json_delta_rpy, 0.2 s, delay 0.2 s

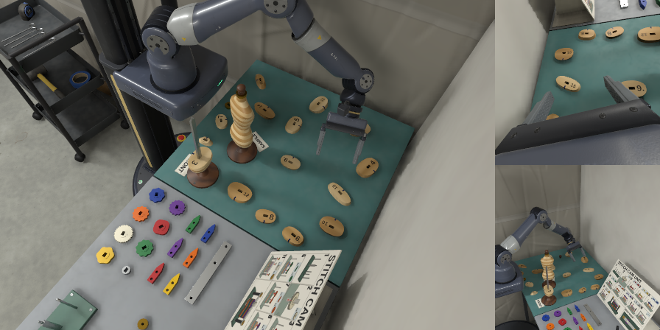R 641 41 110, 20 -68 -71, -96 -29 1, 100. Base. Camera 727 -592 986, -28 44 -85, 84 55 1

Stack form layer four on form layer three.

{"arm": {"position": {"x": 20.3, "y": 22.0, "z": -10.4}, "rotation": {"roll": 0.0, "pitch": -0.1, "yaw": 13.9}}}
